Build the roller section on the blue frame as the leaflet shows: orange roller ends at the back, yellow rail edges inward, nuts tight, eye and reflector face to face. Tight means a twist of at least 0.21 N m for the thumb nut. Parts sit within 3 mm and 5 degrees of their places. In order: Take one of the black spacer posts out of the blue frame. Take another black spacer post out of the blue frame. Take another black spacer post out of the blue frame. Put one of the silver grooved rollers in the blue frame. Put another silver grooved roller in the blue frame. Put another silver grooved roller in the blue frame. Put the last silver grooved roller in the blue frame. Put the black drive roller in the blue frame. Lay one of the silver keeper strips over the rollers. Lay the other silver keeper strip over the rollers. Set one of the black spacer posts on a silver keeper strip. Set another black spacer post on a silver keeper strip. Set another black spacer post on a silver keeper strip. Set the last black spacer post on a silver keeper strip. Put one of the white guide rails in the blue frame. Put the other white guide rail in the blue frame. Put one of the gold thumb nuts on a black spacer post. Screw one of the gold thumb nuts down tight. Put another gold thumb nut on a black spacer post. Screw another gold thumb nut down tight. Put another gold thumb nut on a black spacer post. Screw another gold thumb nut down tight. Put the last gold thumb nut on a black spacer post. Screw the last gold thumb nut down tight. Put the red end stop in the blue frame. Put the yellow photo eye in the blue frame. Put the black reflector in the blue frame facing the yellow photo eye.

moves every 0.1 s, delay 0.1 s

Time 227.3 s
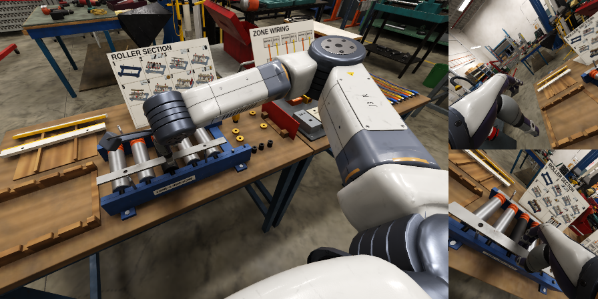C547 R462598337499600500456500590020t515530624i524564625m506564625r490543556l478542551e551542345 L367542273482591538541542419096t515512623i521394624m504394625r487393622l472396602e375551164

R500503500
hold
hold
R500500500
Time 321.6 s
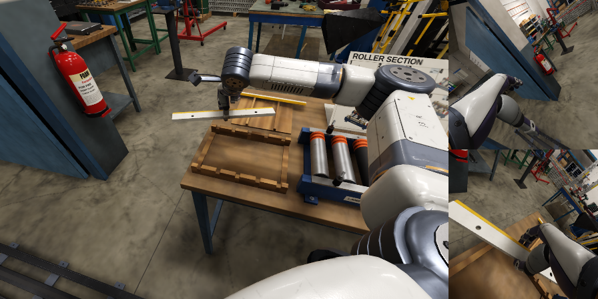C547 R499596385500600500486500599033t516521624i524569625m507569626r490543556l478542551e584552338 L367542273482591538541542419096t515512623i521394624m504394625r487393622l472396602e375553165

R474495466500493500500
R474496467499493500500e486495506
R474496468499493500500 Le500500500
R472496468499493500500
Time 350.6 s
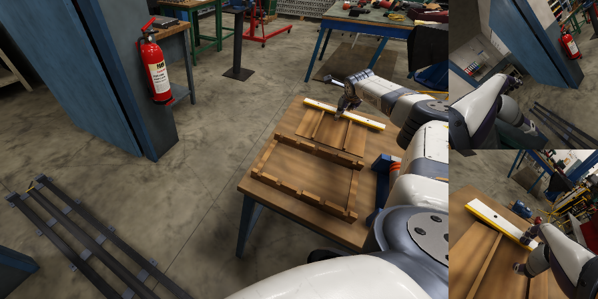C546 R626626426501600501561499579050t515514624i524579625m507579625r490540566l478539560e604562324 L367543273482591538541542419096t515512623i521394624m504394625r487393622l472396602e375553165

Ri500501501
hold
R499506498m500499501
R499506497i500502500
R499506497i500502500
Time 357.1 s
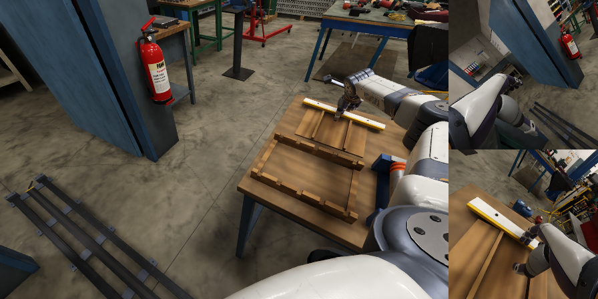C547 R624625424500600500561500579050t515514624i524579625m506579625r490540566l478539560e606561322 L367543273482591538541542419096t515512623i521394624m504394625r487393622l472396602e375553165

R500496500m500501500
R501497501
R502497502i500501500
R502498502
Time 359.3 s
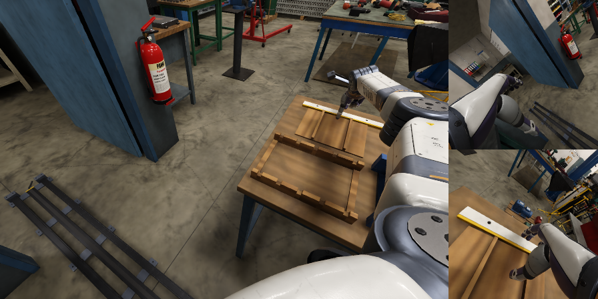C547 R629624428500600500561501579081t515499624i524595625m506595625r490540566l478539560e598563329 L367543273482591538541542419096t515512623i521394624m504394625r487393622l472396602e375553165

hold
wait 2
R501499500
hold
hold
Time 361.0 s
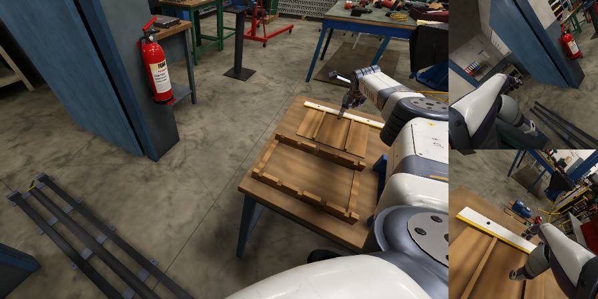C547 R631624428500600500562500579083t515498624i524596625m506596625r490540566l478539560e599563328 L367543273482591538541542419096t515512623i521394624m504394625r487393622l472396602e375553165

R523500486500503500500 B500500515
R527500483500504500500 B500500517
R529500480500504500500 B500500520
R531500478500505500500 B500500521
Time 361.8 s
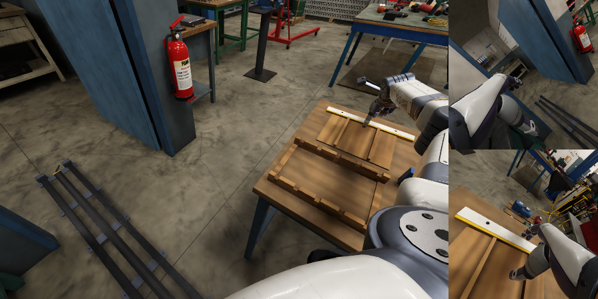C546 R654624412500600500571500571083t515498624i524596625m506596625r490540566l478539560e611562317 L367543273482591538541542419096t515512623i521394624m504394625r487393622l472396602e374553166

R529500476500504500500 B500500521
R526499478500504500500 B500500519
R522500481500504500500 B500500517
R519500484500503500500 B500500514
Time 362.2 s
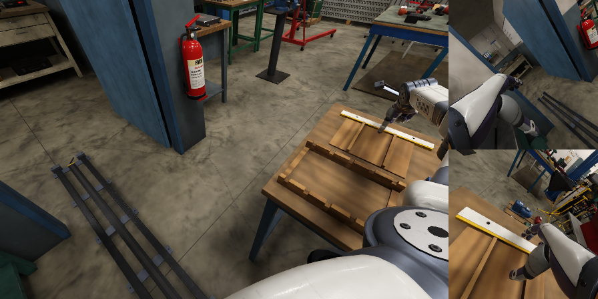C546 R665624403500600500575500567083t515498624i524596625m506596625r490540566l478539560e616560311 L367543273482591538541542419096t515512623i521394624m504394625r487393622l472396602e375553166

R515500487500502500500 B500500510
R511500491 B500500507
R505500495500501500500
hold
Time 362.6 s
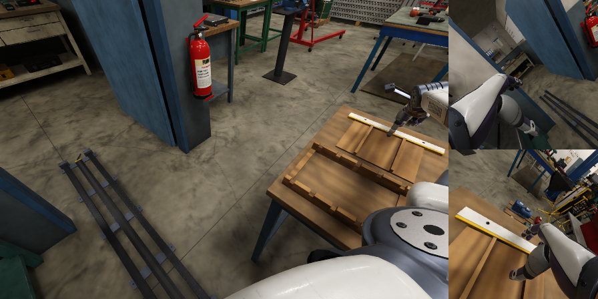C546 R670624399500600500576500565083t515498624i524596625m506596625r490540566l478539560e618558309 L367543273482591538541542419096t515512623i521394624m504394625r487393622l472396602e375553165

hold
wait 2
R500499500 L500502500
Re501503498 L500505500e500505500
Re502506497 L500509500e500510500
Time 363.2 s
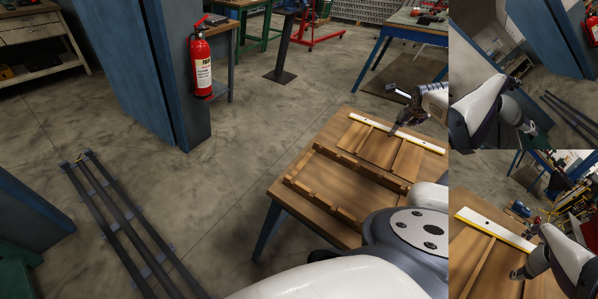C546 R670624398500600500577500564083t515498624i524596625m506596625r490540566l478539560e618558308 L367543273482591538541542419096t515512623i521394624m504394625r487393622l472396602e375553165

Re503509497 L500512500e500514501
Re503511496 L500515500e500515500
Re503514496 L500518500e500518500
Re503516496 L500520500e500520500
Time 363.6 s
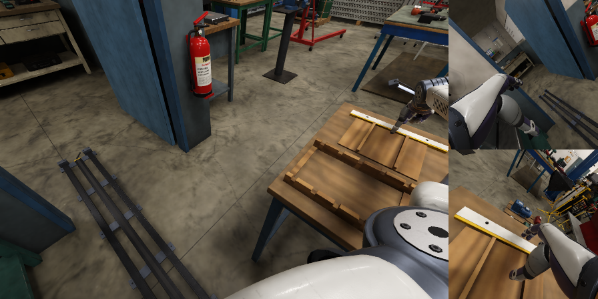C546 R671619398500600500577500564083t515498624i524596625m506596625r490540566l478539560e619557307 L367543273482591538541542419096t515512623i521394624m504394625r487393622l472396602e375553165

Re502517496 L500520500e500522501
Re502518497 L500522500e500523501
Re502519498 L500522500e500523500
Re501519498 L500523500e500523500
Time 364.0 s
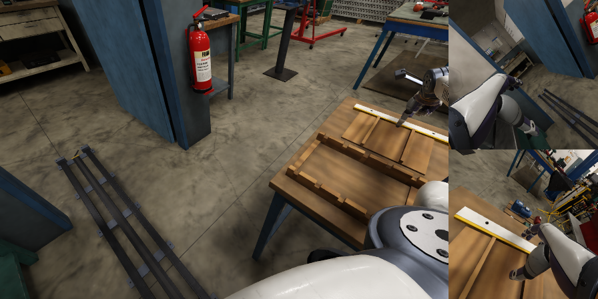C546 R671612398500600500577500564083t515498624i524596625m506596625r490540566l478539560e620556306 L367543273482591538541542419096t515512623i521394624m504394625r487393622l472396602e375554165

Re501519499 L500521500e500522500
Re500518500 L500519500e500520500
Re500516500 L500518500e500518500
Re500514500 L500515500e500515500
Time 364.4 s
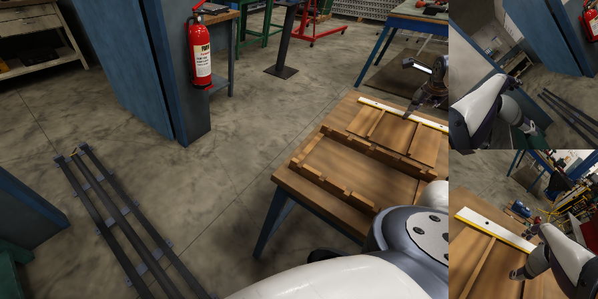C546 R671603398500600500577500564083t515498624i524596625m506596625r490540566l478539560e620555305 L367543273482591538541542419096t515512623i521394624m504394625r487393622l472396602e375554165

R500501500e500511501 L500512500e500512500
L500509500
Re500505501 L500505500e500505500
hold
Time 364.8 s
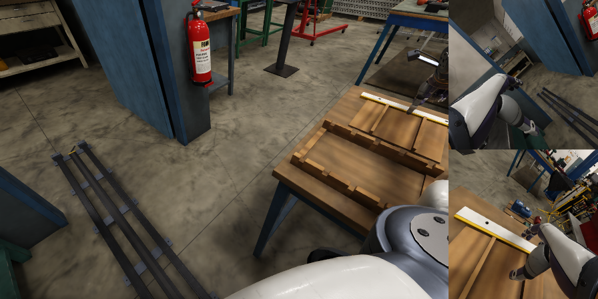C547 R671597398500600500577500564083t515498624i524596625m506596625r490540566l478539560e620553305 L367543273482591538541542419096t515512623i521394624m504394625r487393622l472396602e375553165

hold
hold
hold
R501502502500499500500t500501500m500499500
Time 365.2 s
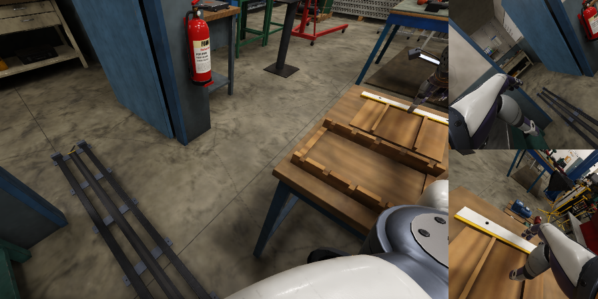C546 R671596398500600500577500564083t515498624i524596625m506596625r490540566l478539560e620553305 L367543273482591538541542419096t515512623i521394624m504394625r487393622l472396602e375553165

R502504503t500506500i500497500m500497500r500500499l501500499
R504505504501498499500t500504500i500496500m500496500r501500500
R504505505501497499500t500506500m500496500r500500499
R506505505501497499500t500503500i500496500m500495500r500500501
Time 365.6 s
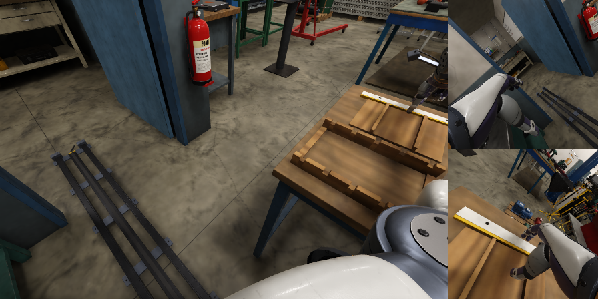C547 R672598399501600501575499566075t515502624i524593625m506593625r490540566l479539559e619553307 L367543273482591538541542419096t515512623i521394624m504394625r487393622l472396602e375553165

R506505507501497499500t500506500m500497500r499500500
R507505507501497499500t500513500i499493500m500494500r500500498l500500498
R507505507501496499500t500504500i500495500m500495500r500500501l500500501
R507505505501497499500t500501500i500498500m500498500r500500501l500500501
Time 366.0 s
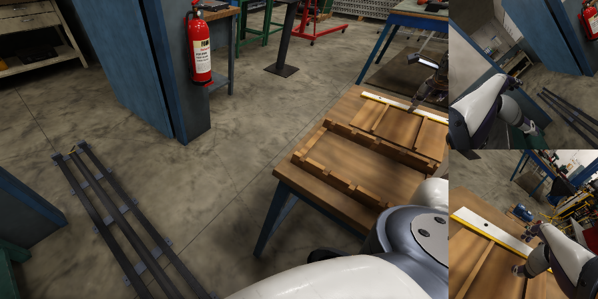C547 R674600402502600502572498569061t515511624i523587625m506587625r490540565l479539558e616555311 L367543273482591538541542419096t515512623i521394624m504394625r487393622l472396602e375553165

R506504505501498499500t500505500i500496500m500496500r500500499l500501500
R504503504501498499500t500499500i500499500m500500501r500501500l500500501
R502502503t500505500i500496500m500497500r500500499l500500499
Rt500496500i500499500m500499500r500500501l500499501
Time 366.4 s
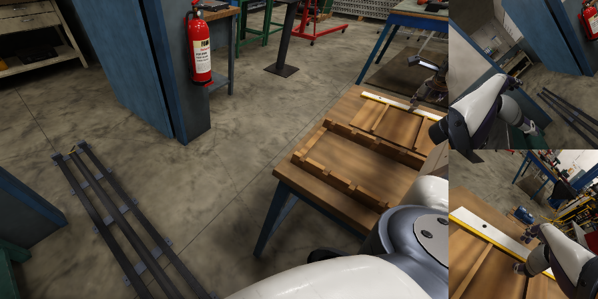C547 R676601404503600503570496572056t515513625i524584625m506584626r490540565l479539559e612555316 L367543273482591538541542419096t515512623i521394624m504394625r487393622l472396602e375553165

R501500500
hold
hold
hold
hold
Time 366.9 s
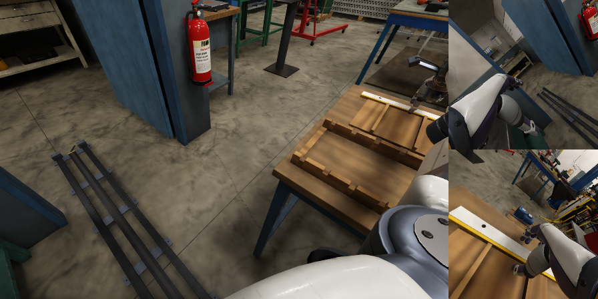C546 R677601404503600503570496572058t515510625i524583625m506583625r490540566l479539560e612555317 L367543273482591538541542419096t515512623i521394624m504394625r487393622l472396602e375553165

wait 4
R500501500
R500502500
R500504500
R500505500
R500506500
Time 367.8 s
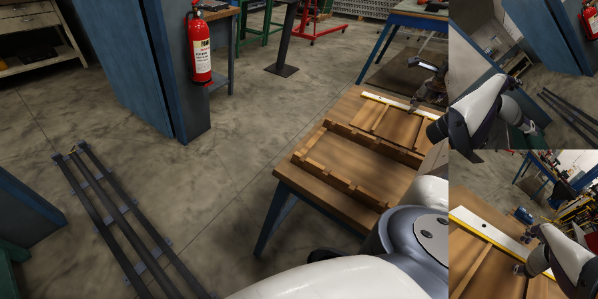C546 R677602404503600503570496572058t515510625i524583625m506583625r490540566l479539560e612556317 L367543273482591538541542419096t515512623i521394624m504394625r487393622l472396602e375553165

R500506500
R500505499
R500505499
R501507500t500499500
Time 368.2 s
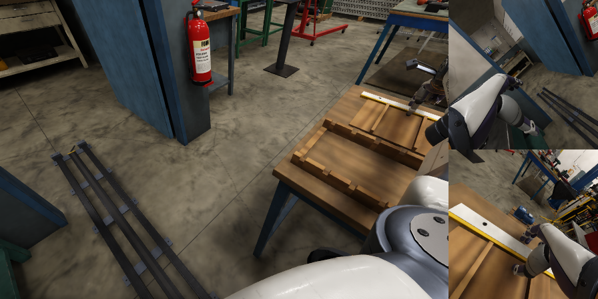C546 R677604404503600503570496572057t515511624i524583625m506583625r490540566l479539560e612556316 L367543273482591538541542419096t515512623i521394624m504394625r487393622l472396602e375553165

R501508501
R502508502
R502509502t499497500
Rt499496500
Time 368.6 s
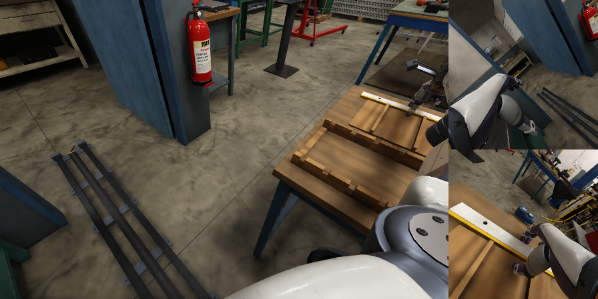C546 R677604403502600503570496572055t516513624i524583625m506583625r490540566l479539560e612557317 L367543273482591538541542419096t515512623i521394624m504394625r487393622l472396602e375553165

Rt499495501
hold
R503508503t498494501
Rt498493500
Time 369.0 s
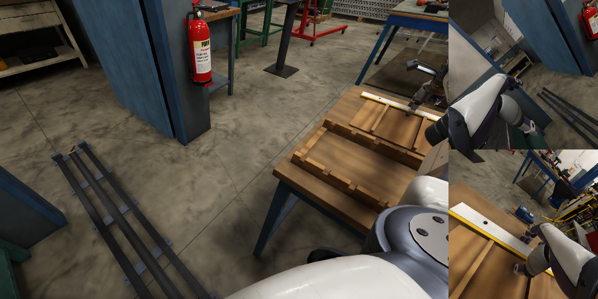C546 R677604403502600503570497572054t516514624i524583625m506583625r490540566l479539560e612557317 L367543273482591538541542419096t515512623i521394624m504394625r487393622l472396602e376553165

Rt498492500
Rt498492500
Rt498491500
hold
Rt498490500
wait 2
Rt498489500
R502507501
R502505502t498488500
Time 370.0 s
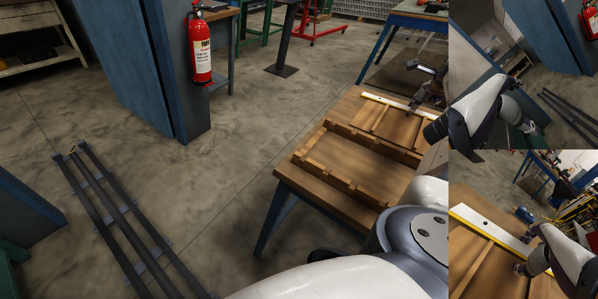C546 R677604404502600503570497572055t515513624i524583625m506583625r490540566l479539560e612556318 L367543273482591538541542419096t515512623i521394624m504394625r487393622l472396602e375553165

R502504502
hold
R501503501
hold
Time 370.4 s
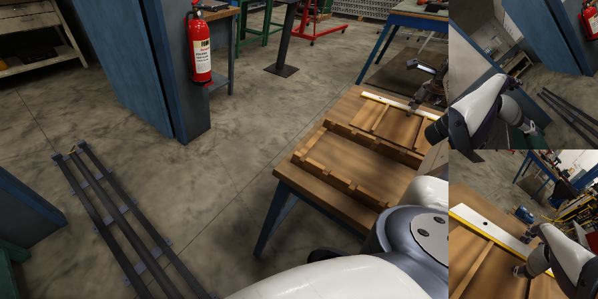C546 R676604404502600503570497572061t514507624i524583625m506583625r490540566l479539560e612556317 L367543273482591538541542419096t515512623i521394624m504394625r487393622l472396602e375553165

R501502501t499496500
Rt500498500
Rt500499500
Rt500501501
Rt501502501
Rt501503500
Rt501504500
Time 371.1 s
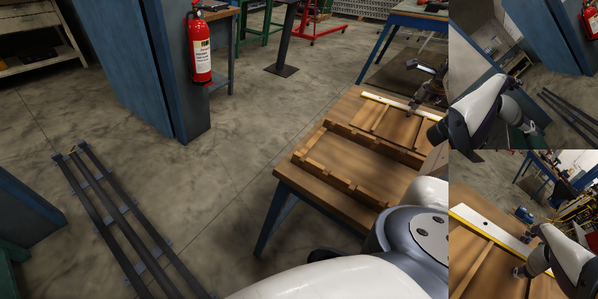C546 R676604403502600503570496572063t514505625i524583625m506583625r490540566l479539560e612556316 L367543273482591538541542419096t515512623i521394624m504394625r487393622l472396602e375553165

Rt501505500
Rt501506500
Rt502507500
Rt502508500
Rt502508500
hold
Rt501507500
hold
R502503501500500500500
hold
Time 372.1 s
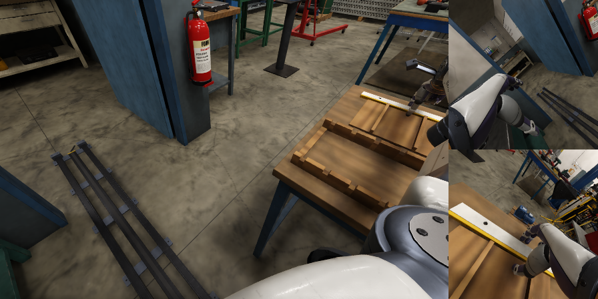C546 R676604403502600503570496572057t515511625i524583625m506583625r490540566l479539560e613556316 L367543273482591538541542419096t515512623i521394624m504394625r487393622l472396602e375553165

R501503501499500500500t500504499
R501503501499500500500
hold
R502503501500500500500
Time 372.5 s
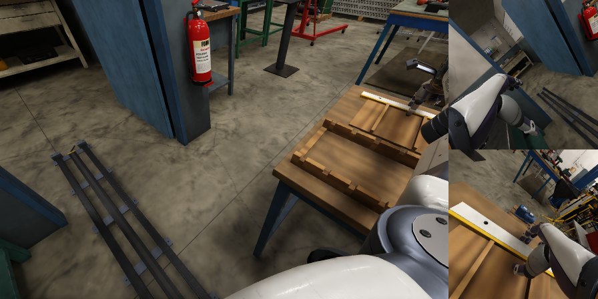C546 R676604403501600502570498572055t515512624i524583625m506583625r490540566l479539560e611556318 L367543273482591538541542419096t515512623i521394624m504394625r487393622l472396602e375553165

Rt500502500
R501502501
Rt500501501
hold
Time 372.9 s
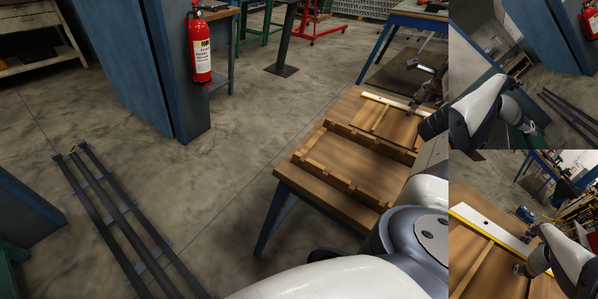C546 R676604403501600501569498572055t515513624i524583625m506583625r490540566l479539560e610556319 L367543273482591538541542419096t515512623i521394624m504394625r487393622l472396602e375553165

Rt500504501i500498500m500498500
Rt500505500i500495500m500495500
Rm500495500
Ri500495500m500495500
Rt500505500i500495500m500495500
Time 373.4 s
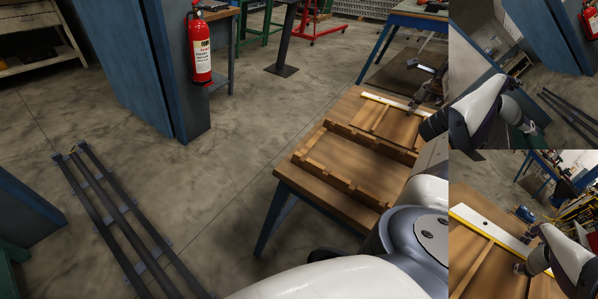C546 R676604403501600502569498572051t515514625i524579625m506580625r490540566l479539560e610556319 L367543273482591538541542419096t515512623i521394624m504394625r487393622l472396602e375553165

Ri500499500m500500499
Rm500501500
Rt500505500i500501500m500501500
Rt500505500
Rt500505500
Rt500506500
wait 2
Rt500506500
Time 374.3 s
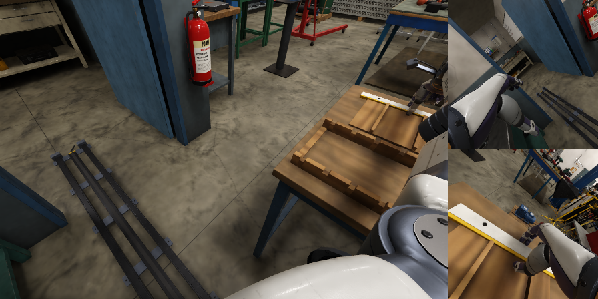C546 R676604403501600502569498572046t515518625i524579626m506579625r490540566l479539560e610556319 L367543273482591538541542419096t515512623i521394624m504394625r487393622l472396602e375553165

hold
Rt500506499
Rt500507499
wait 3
Rt500504500
hold
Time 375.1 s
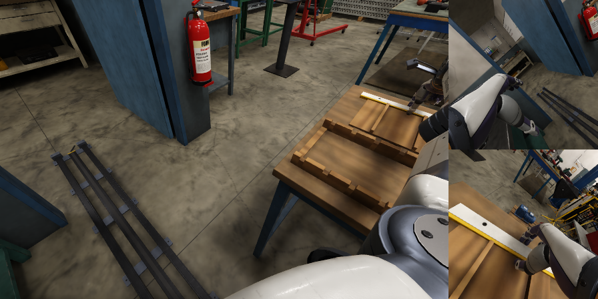C546 R676604403501600502569498572041t515523625i524579626m506579626r490540566l479539560e610556319 L367543273482591538541542419096t515512623i521394624m504394625r487393622l472396602e375553165

Rt500504500
Rt500505500
Rt500505500
Rt500506500
Rt500507499
Rt500507499
Rt500507499
hold
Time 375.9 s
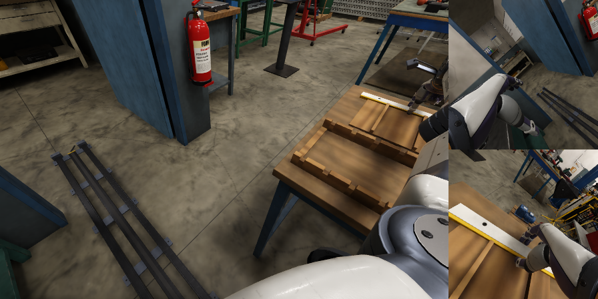C546 R676604403501600502569498572037t515527625i524579626m506579626r490540566l479539560e610556319 L367543273482591538541542419096t515512623i521394624m504394625r487393622l472396602e375553165

hold
Rt500503499i500498500m500498500
Rt501506498i500496500m500496499r500500498l500501498
Rr500500497l501500497
Rt501507498l501500497
Rr500500497l500500497
hold
Rr500501498
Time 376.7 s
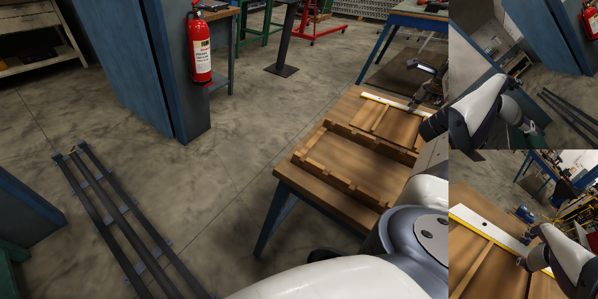C546 R676604403501600502569498572033t515529624i524577626m506577625r490540563l479539557e610556319 L367543273482591538541542419096t515512623i521394624m504394625r487393622l472396602e375553165

Rl500501499
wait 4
R502501501
R502500501501500499500
R501499502
